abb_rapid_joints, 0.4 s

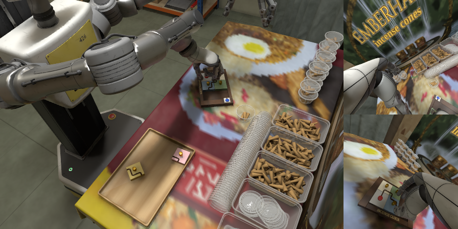R joints 113 18 -89 91 -108 63 -96, 523 209 72, 2 1 -100, 93 38 3, 29, tips 15 28 134, 25 73 136, 7 73 135, -11 43 71. L joints 84 63 -37 113 77 -106 62, 625 231 324, 0 0 -100, -100 0 0, 104, tips 9 10 133, 25 -112 135, 7 -113 135, -11 -113 131. Torso joints 467. Camera 772 -470 754, -33 53 -78, 89 45 -8
T_ROB_R: MoveAbsJ [113.0,17.7,-89.4,90.7,-107.6,63.3,-96.2], vmax, fine, tool0;
T_ROB_R: g_MoveTo 29.0;
T_ROB_R: Set_thumb [14.9,28.1,134.1];
T_ROB_R: Set_index [25.4,73.1,135.6];
T_ROB_R: Set_middle [7.2,73.5,134.9];
T_ROB_R: Set_ring [-10.7,43.5,70.9];
T_ROB_L: MoveAbsJ [83.7,62.7,-37.0,113.5,76.6,-105.7,62.2], vmax, fine, tool0;
T_ROB_L: g_MoveTo 103.7;
T_ROB_L: Set_thumb [8.8,9.9,133.1];
T_ROB_L: Set_index [24.9,-112.5,134.8];
T_ROB_L: Set_middle [6.5,-112.6,135.3];
T_ROB_L: Set_ring [-11.3,-113.2,131.3];
Set_torso [467.3];

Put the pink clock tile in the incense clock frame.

T_ROB_R: MoveAbsJ [113.9,18.2,-89.6,91.5,-107.0,66.4,-91.6], vmax, fine, tool0;
T_ROB_R: g_MoveTo 29.7;
T_ROB_R: Set_thumb [14.8,27.3,134.1];
T_ROB_R: Set_index [25.4,73.6,135.6];
T_ROB_R: Set_middle [7.2,74.2,134.9];
T_ROB_R: Set_ring [-10.7,43.5,71.0];
